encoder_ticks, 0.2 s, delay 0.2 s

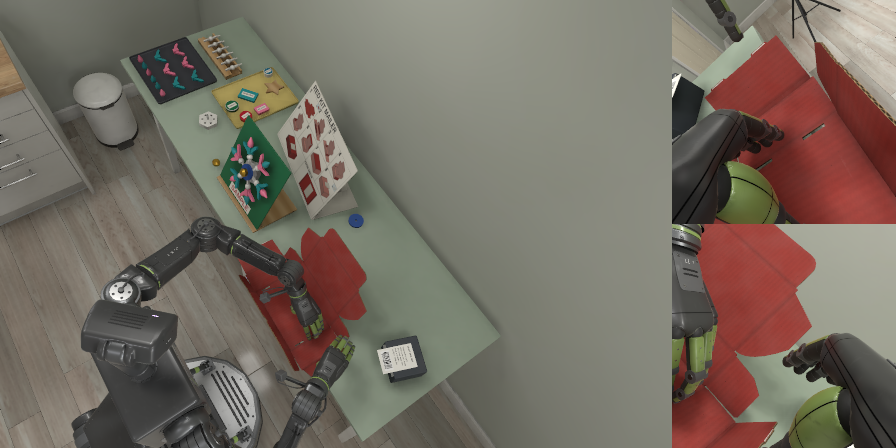R joints 15 27 0 133 39 -77 4, 471 -192 977, 40 20 -89, 82 35 45, 92, tips 15 -6 125, 21 101 126, 4 102 126, -12 100 122, -28 101 104. L joints 74 21 -80 86 93 -61 -32, 465 -37 885, 0 2 -100, 2 100 2, 96, tips 15 12 123, 21 -105 125, 4 -107 125, -12 -107 122, -28 -103 103. Torso joints 397. Base. Camera 171 -390 2444, 34 33 -88, 82 -57 10
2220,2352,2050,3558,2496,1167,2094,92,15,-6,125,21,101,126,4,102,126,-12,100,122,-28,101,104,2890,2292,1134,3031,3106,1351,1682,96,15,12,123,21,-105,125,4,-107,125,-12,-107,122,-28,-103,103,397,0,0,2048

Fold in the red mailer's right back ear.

2361,2307,1937,3472,2360,1012,2206,71,15,5,125,21,92,126,4,92,126,-12,93,122,-28,92,108,2885,2404,1143,3084,3152,1337,1619,96,16,13,123,21,-106,124,4,-107,125,-12,-106,122,-28,-104,102,396,0,0,2048
